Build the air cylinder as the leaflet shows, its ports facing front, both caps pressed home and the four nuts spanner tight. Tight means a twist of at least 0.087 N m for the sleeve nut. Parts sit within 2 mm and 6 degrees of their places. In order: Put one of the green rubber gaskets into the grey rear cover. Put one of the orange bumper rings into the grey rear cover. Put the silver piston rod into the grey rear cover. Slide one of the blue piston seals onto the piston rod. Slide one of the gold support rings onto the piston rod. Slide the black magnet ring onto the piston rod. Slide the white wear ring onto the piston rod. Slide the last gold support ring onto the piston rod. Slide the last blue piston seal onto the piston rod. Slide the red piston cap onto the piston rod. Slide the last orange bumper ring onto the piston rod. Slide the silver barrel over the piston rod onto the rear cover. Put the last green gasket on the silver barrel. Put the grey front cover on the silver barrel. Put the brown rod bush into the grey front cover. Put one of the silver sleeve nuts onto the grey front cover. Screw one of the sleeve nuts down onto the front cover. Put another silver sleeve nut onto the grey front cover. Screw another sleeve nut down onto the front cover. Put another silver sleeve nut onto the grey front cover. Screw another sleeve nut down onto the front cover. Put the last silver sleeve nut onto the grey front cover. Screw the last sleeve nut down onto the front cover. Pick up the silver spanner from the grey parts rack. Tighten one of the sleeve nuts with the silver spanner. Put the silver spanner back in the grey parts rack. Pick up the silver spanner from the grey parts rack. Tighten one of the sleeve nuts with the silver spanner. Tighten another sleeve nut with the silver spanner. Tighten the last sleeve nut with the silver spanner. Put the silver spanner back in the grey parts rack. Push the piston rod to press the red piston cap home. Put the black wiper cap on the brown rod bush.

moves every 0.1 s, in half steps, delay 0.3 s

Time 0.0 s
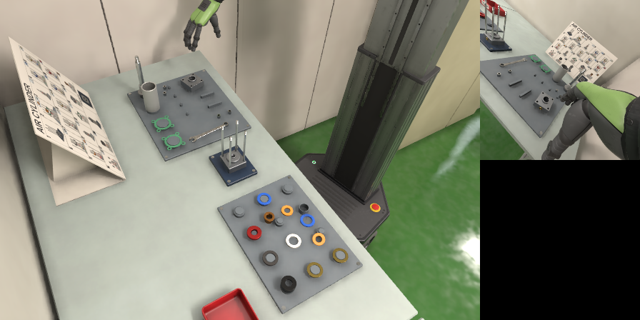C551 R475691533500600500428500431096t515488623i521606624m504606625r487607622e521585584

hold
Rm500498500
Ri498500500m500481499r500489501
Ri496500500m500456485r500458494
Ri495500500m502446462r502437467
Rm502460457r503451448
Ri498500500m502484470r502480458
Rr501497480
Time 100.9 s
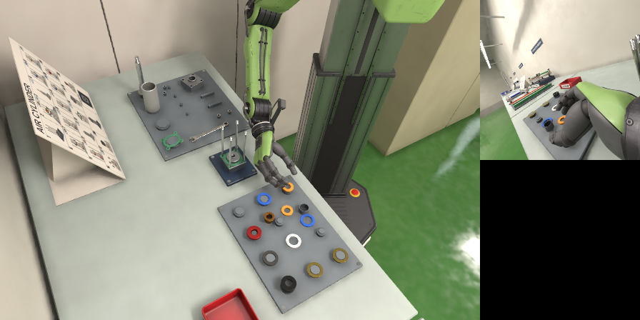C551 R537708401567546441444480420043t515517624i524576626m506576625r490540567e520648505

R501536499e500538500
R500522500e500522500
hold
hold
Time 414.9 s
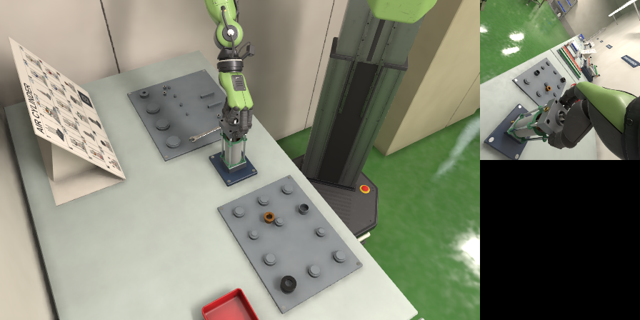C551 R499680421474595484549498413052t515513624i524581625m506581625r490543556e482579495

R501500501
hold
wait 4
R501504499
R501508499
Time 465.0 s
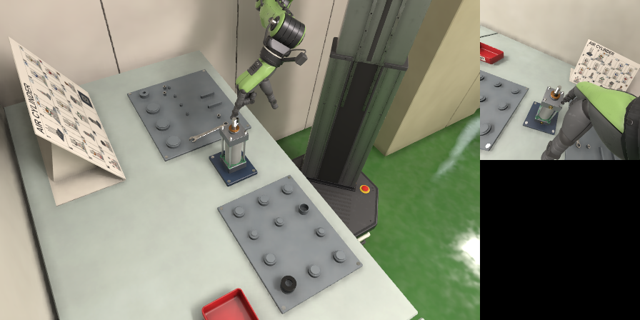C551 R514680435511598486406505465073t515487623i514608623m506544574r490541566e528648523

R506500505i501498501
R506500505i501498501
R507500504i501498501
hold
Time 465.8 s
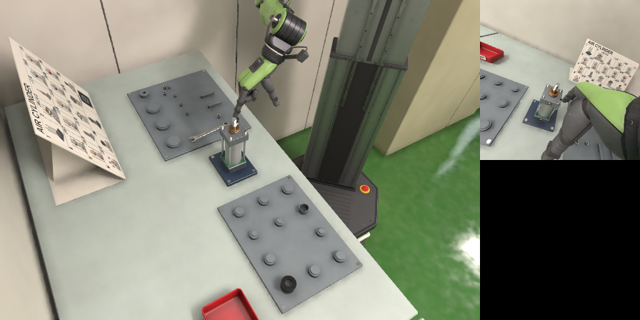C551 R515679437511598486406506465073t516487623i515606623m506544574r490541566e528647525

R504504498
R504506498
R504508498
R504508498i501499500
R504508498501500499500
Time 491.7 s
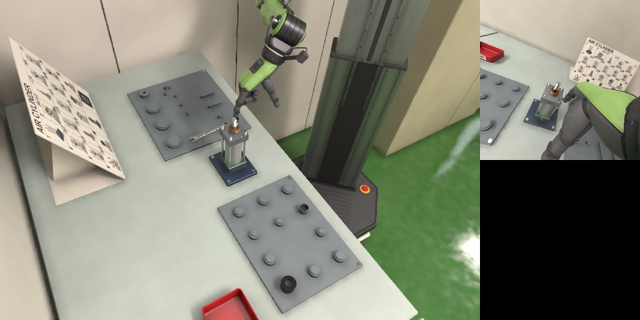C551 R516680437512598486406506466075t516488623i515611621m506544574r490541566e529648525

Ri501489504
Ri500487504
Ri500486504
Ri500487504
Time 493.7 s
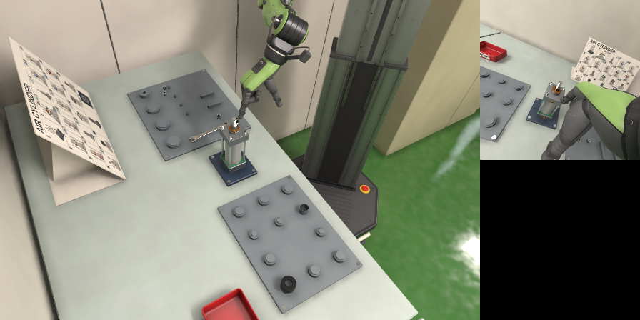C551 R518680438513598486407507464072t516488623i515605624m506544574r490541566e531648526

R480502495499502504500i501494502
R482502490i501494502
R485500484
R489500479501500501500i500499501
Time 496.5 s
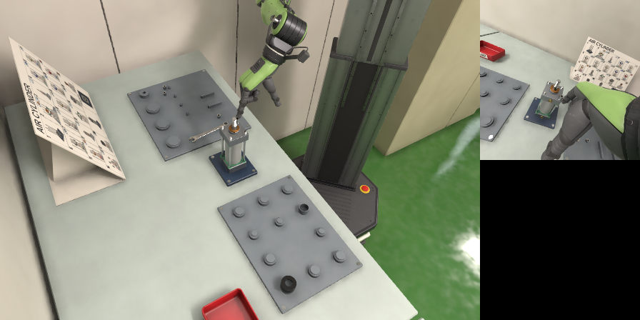C551 R516681439512598486407507465071t516488623i516603625m506544574r490541566e529647528

R499500499
R494500500
R487500499500502503500
R483502495500502503500
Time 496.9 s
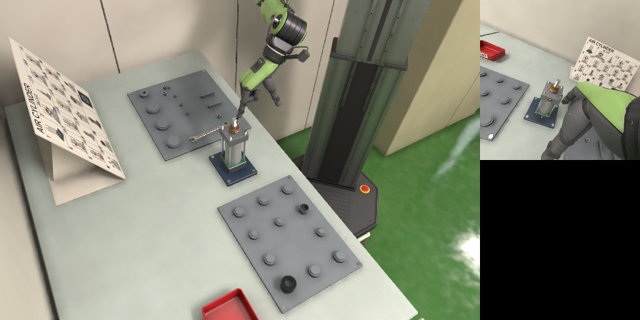C551 R517681439512598486407507465070t516488623i515602625m506544574r490541566e529647528

R482502490
R485500484500500503500
R492498479
R497498479500500500500
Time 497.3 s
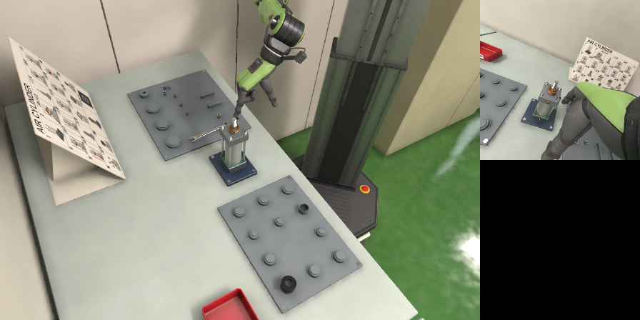C551 R513681438510599486406505466070t516488623i515602625m506544574r490541566e527646527

R503498484499500499500i500504499
R510500492i501504499
R510500501
R506500505500500500500
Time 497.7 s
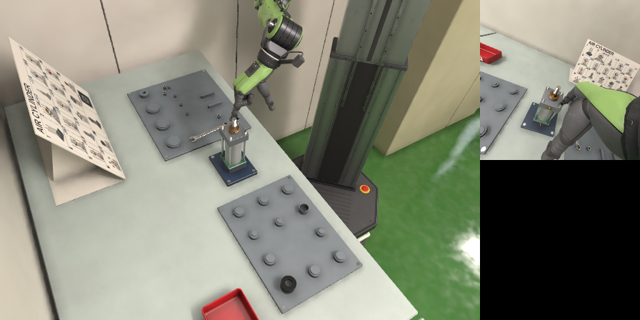C551 R512681434510599486406505466071t516488623i515603625m506544574r490541566e528648523

R503500505i500499500
R502500507
R502500507i499498501
R503502508i499498501
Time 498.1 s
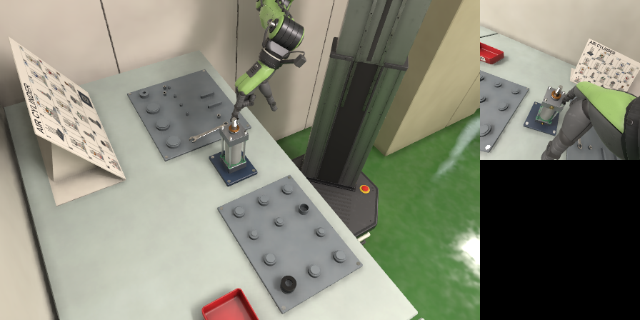C551 R514681434511598486406505465073t516488623i516608623m507544574r490541566e529648523

R505502510
R506500508i500497501
R507500507i500496501
R507500504
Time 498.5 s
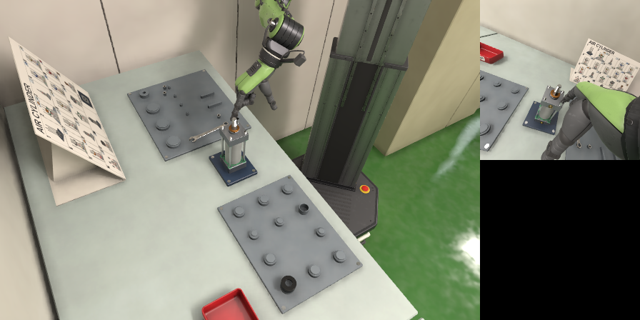C551 R514681436511598486406505465073t515487623i515608623m506544574r490541566e528648525

R509500502500498500500
R508500500
R510500501501500499500
R509500502i502504499
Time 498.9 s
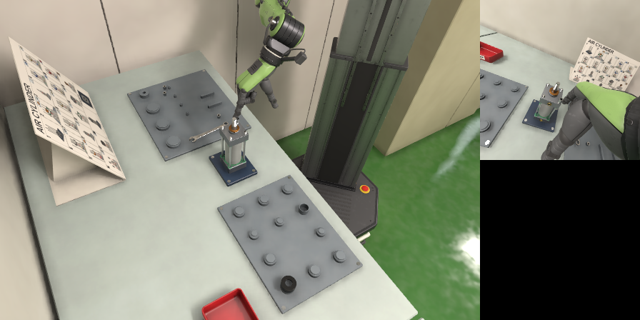C551 R515681437511598486406506465070t515487623i514602625m506544574r490541566e528647526

R507500504
R505500507i501505498
R500500508i500504499
R495500506499500501500i500502499
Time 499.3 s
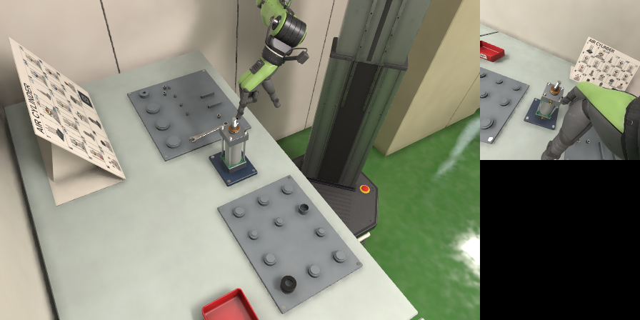C551 R516681438512598486406507465070t516487623i515602625m506544574r490541566e529648526

R489500501
R484500494500500503500
R484500488500500503500
R486500482
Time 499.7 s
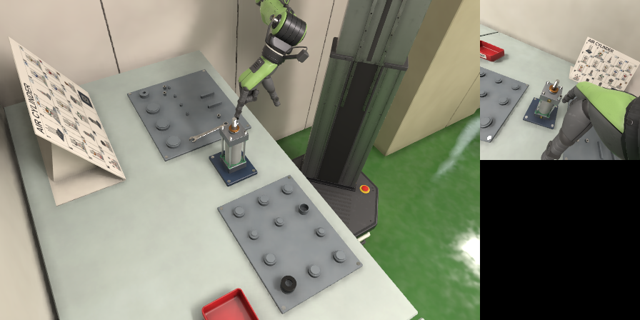C551 R515681439511598486406506465072t516488623i516605624m506544574r490541566e528646528

R490500481
R496500480
R503498484
R508498494500500497500
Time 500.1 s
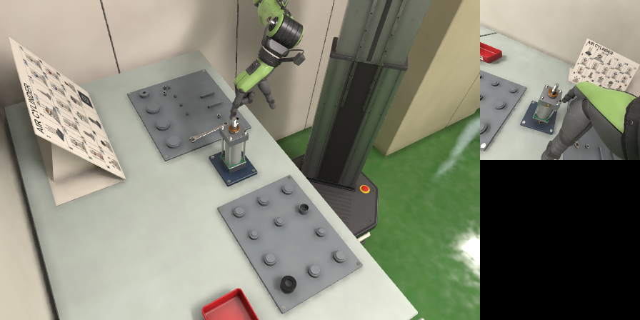C551 R512681436510599486406504465072t516488623i516606623m506544574r490541566e527647525

R509498502
R506500505
R503500505
R502500507i499498501
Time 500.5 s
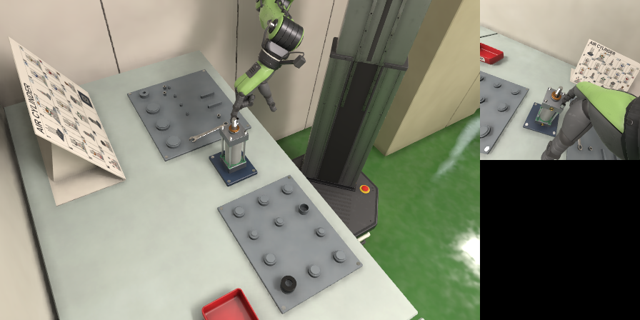C551 R513681434511598486406505465073t516488623i516607623m506544574r490541566e529649523

R502500507i499497501
R502500507i499496501
R503500508
R505500507i500496501
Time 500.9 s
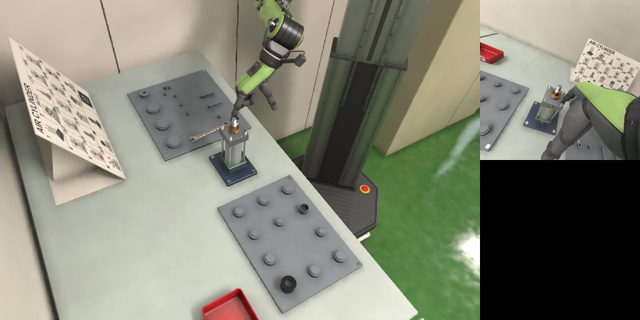C551 R514681435511598486406505465073t515487623i515608623m506544574r490541566e529648523

R506500505i500495502
R507500504
R509500505i500494502
R510498504i501492502
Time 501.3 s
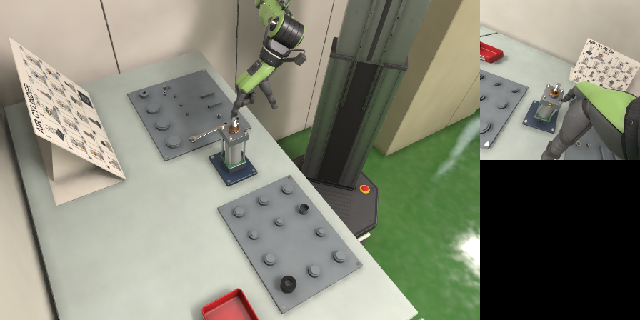C551 R514681436511598486406506465073t515487623i515608622m506544574r490541566e528647525

R510498501501498499500i501492502
R509500502i501495501
R507500504i501497501
R505500507i501503500
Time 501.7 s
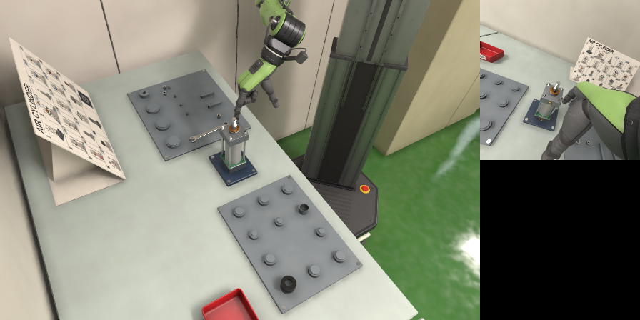C551 R516681437512598486407506465070t515487623i515600625m506544574r490541566e529648526

R502500507i500506499
Ri500506499
R501500501
hold
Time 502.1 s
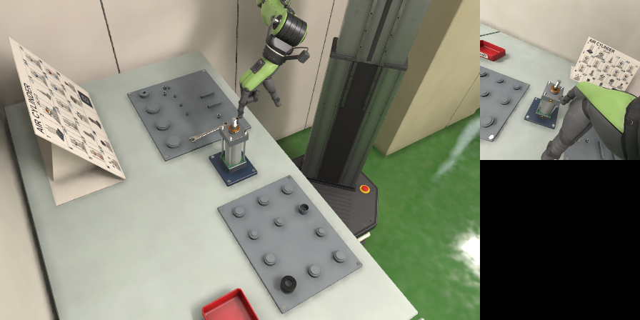C551 R517681439512598487407507465070t516488623i516602625m506544574r490541566e529647527

hold
R500494500
R499488499499500501500t499504501i499496501
R490486496502498504500t499505501
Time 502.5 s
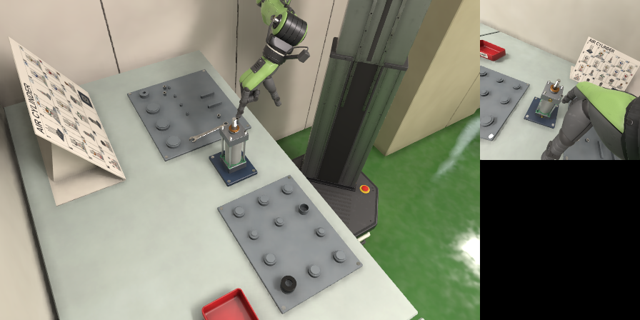C551 R517681439512598487407507464071t516488623i516604624m506544574r490541566e529647527

R480490495505496507500t500508501i500493500
R468496490508494510500t500513501i500491500
R462500485509492511500t500513500i500492499
R462502479509492511500t500511500i500490500
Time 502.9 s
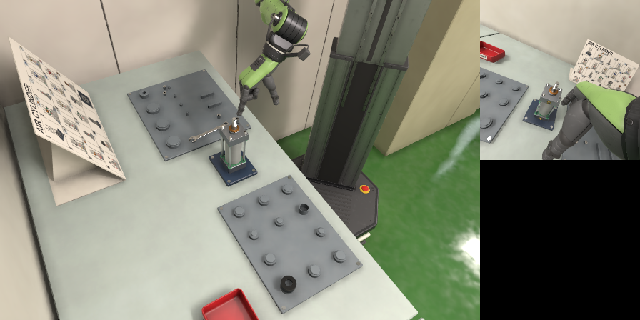C551 R515678438509599488407504463062t515493624i515597626m506544574r490541566e527646526

R465502479509492511500t500511500i500489500
R470500476509490508500t500512500i500489500
R476498476507490507500t500510500i500489500
R483502477506492505500t500509500i500488500
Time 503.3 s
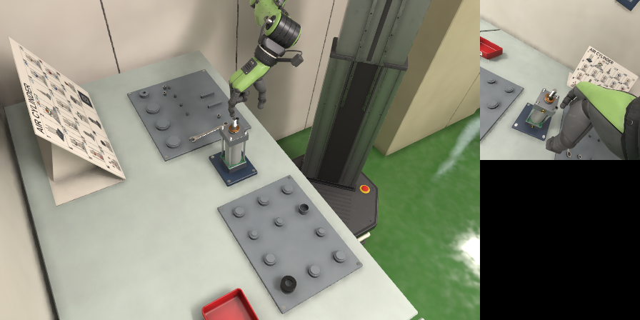C551 R507679435503600495409500458040t515509625i515584626m506544574r490541566e524646521

R489504482504494501500t500509500i500488500
R497508489503496500500t500509500i500493500
R500512497t500502499i500494499
R500512500t501514496i502483495m500500498r500500498
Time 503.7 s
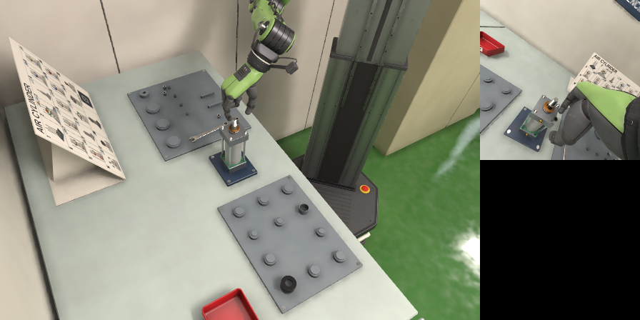C551 R503679431499600499412499453023t515520625i515571626m507544574r490541566e524648516

R499510501t500502499i500497499m499500500r500499500
Rt501511497i502491497m500500499r500500499
R501502501500500500500t502516495i503484494m500500497r500500497
Rt502518494i503483493
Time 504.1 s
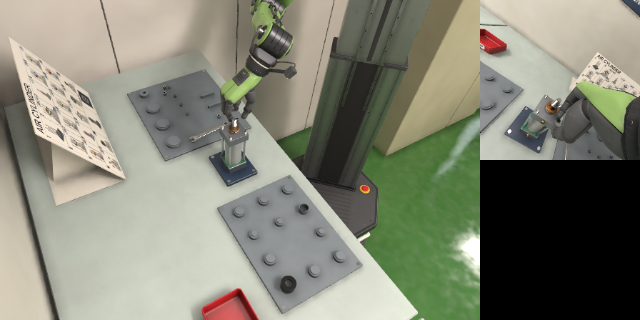C551 R502682430500600500412500452004t516532622i516558624m506544573r490540565e525648515

Rt499492503i498509502m500500502r500500502
Rt499493503i498506502
Rt500498501i499500500m500500502r500500502
Rt500506499i501493499m500500497r500500497
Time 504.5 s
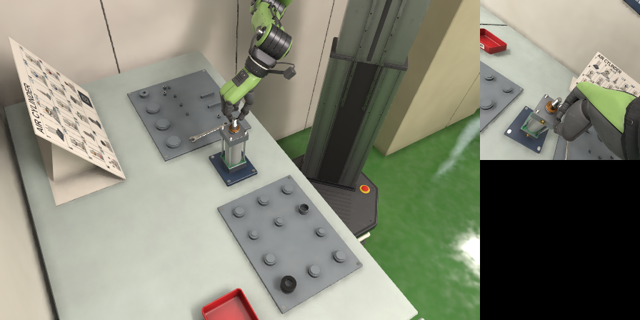C551 R502682430500600500412500452000t516536622i517557623m506544571r490540563e525648515

Rt501508498i501492498r500500497
Rm500500497r500500497
Rm500500497r500500497
Rm500500497
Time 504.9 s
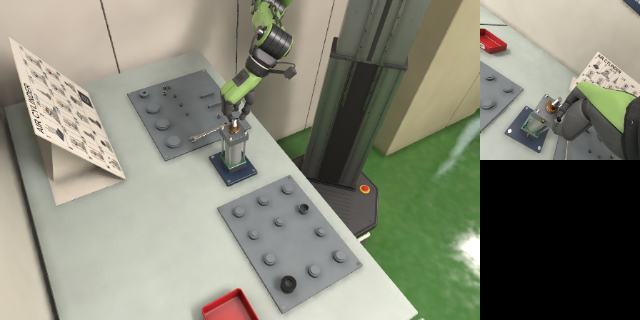C551 R502682430500600500412500452000t515536623i516558624m507544571r490540563e525648515

Rm500500497r500500497
R501496499m500500497r500501497
R501494499m500500497
Rt500504499m500500497r500501498
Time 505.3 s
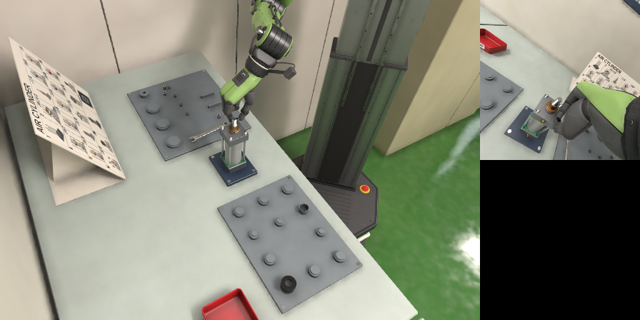C551 R502682430500600500412500452000t516536623i516558624m507544567r490540560e525648515

R501496501r500501498
Rm500501498
Ri501495499r500501499
Rt500503499i500496499
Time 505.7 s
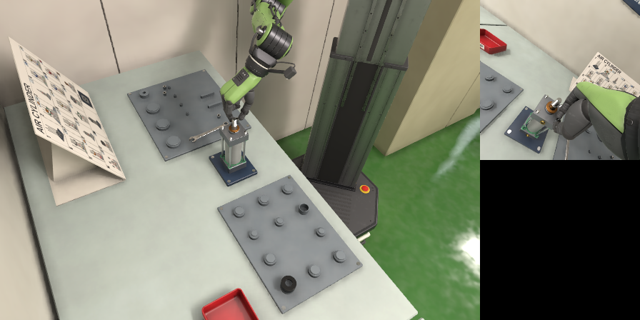C551 R502681430500600500412500452000t515536623i516558624m507544564r490542557e524648515

R506500503t500501500i500499500m500499501
R507504504t500499500i500500499r500499501
R507504507t500498500i500501499
R507502507t500497500i500501499
R507502507500500500500
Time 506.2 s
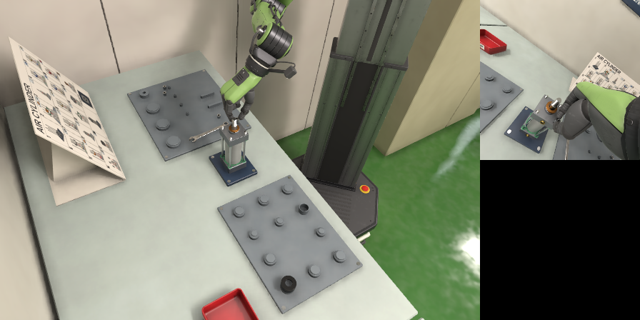C551 R503681430500600500412500452000t515536623i516560625m507544563r490543556e525648516

R509502508
R506502508i500496499
R503502508i501493499
Ri501492499
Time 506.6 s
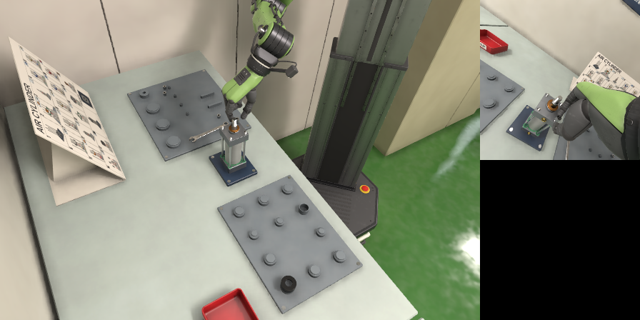C551 R504682431501600499413500451006t515534623i515565625m507544564r490542557e525648517

Ri501490498
Ri501489498
Ri502489497
R504502504i502488497
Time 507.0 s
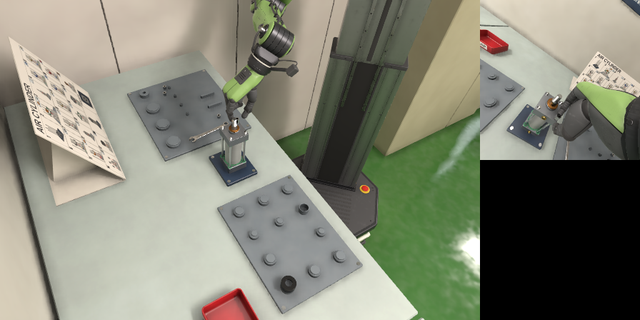C551 R504682432501600499413500451006t515534623i515566626m507544564r490542557e525648517

Ri502487497
R506502505i502487496
R507502507i502486496
Ri502485496
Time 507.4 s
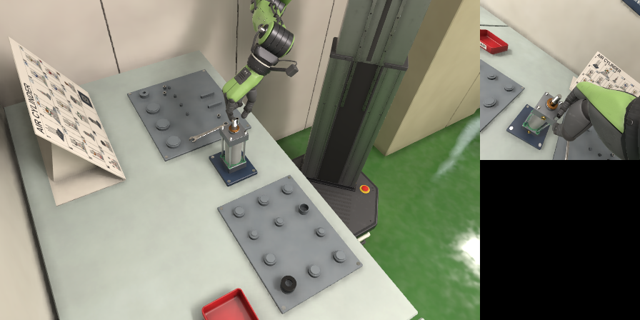C551 R504682432501600499413500452006t515534623i515565625m507544564r490542557e525648517

Ri502485495
Ri503484495
Ri503483495
Ri503483495
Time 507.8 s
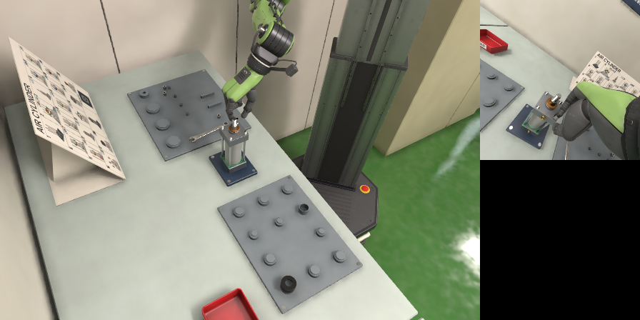C551 R504682432501600499413500452006t515534623i515565625m507544564r490542557e525648518

Ri503483494
Ri503482494
R509500505
Ri503482494
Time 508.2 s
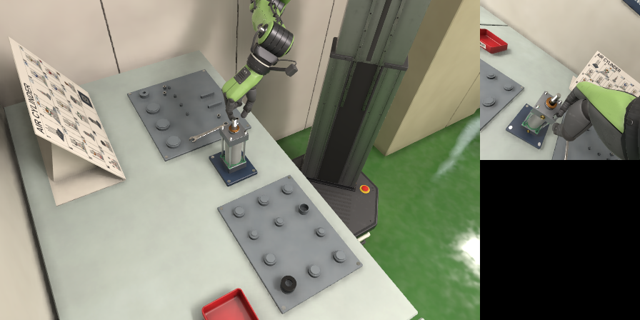C551 R504682432501600499412500452005t515533623i515564625m507544564r490542557e525648518

Ri503482493
hold
hold
R505500494500500500500t500499501i499505503m500500502r500500502
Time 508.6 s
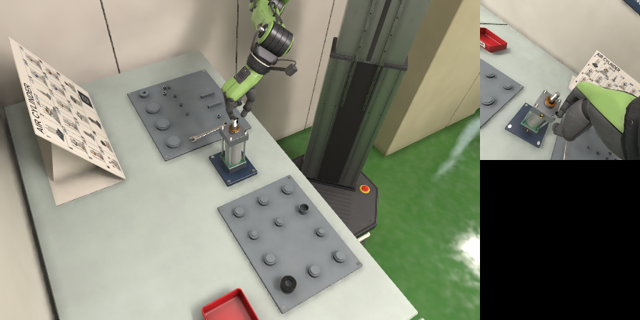C551 R504682434500600500412500452002t515534623i516557623m507544564r490542557e524647519

R501502499t500497501i497514506m500500505r500499505
R500502503t500497501i497516506m500500503r500499505
Ri497517505m500500502r500499505
Ri497518504m500500502
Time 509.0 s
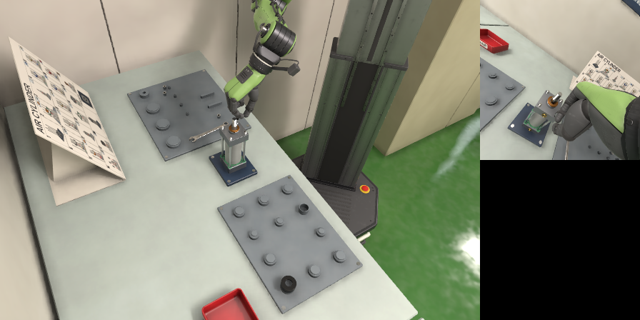C551 R505682432501600499412500452000t515532624i518549621m507544566r490541559e525648518

Ri497519504
R494504497i497520504m499500502
Ri497521504m499500502
Ri497523504
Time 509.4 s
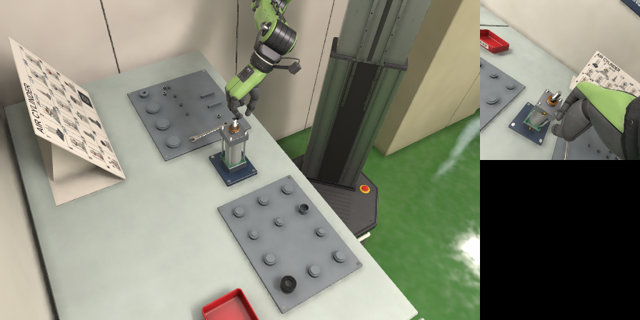C551 R506681433501600499413500452004t515530624i517554622m507544569r490540564e525648519

R496506496i497523504m500500502
Ri497524503
Ri497524503
R494508492i497523502
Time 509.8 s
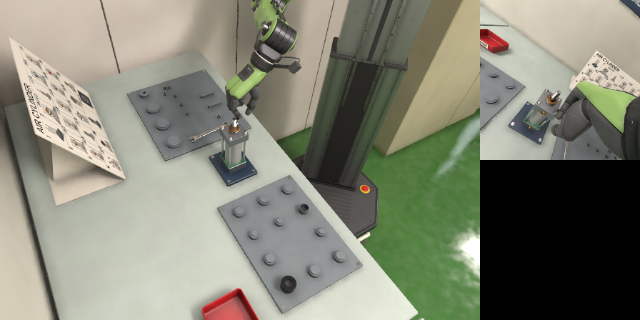C551 R506681434501600499412500452006t515530624i516558624m506544571r490540564e525648519

hold
Ri501495500
Rt500499500i502485499m500500501r500500501
Ri502485499r500500502
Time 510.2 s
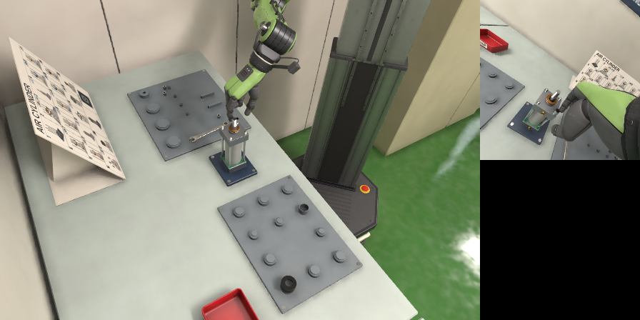C551 R505682433501600500412501452018t515530624i513582627m506544572r490540564e525648519

R503498505i501491499m500500502
R503498503i501491499m500500501
Ri501490498
Ri501490498
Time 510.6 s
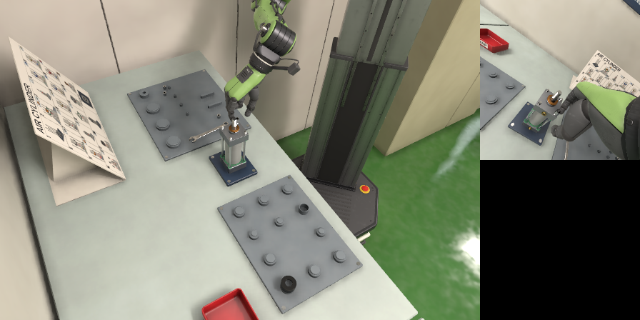C551 R505682434501600499412501452013t515529624i515572626m506544573r490540566e525648519

R506498503500500500500i501490498
R504498501i502489498
hold
Ri501491498
